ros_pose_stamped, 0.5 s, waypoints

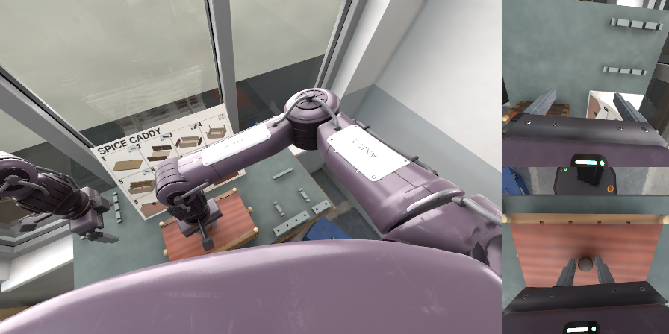R 291 106 109, -1 -1 -100, -42 91 0, 37. L 340 386 149, 0 0 -100, 94 33 0, 110. Base. Camera 123 -7 711, 52 -8 -85, -15 -99 0
right_pose: {position: {x: 0.2907, y: 0.1058, z: 0.1086}, orientation: {x: 0.213, y: -0.977, z: 0.003, w: 0.007}}
right_gripper: {position: 0.0374}
left_pose: {position: {x: 0.3400, y: 0.3861, z: 0.1494}, orientation: {x: 0.577, y: 0.817, z: -0.001, w: 0.001}}
left_gripper: {position: 0.1100}
base: {forward: 0.0000, left: 0.0000, turn_left: 0.000}

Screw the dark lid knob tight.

right_pose: {position: {x: 0.2918, y: 0.1054, z: 0.1089}, orientation: {x: 0.671, y: -0.741, z: 0.006, w: 0.006}}
left_pose: {position: {x: 0.3400, y: 0.3860, z: 0.1494}, orientation: {x: 0.577, y: 0.817, z: -0.001, w: 0.001}}
base: {forward: -0.0005, left: 0.0004, turn_left: 0.000}
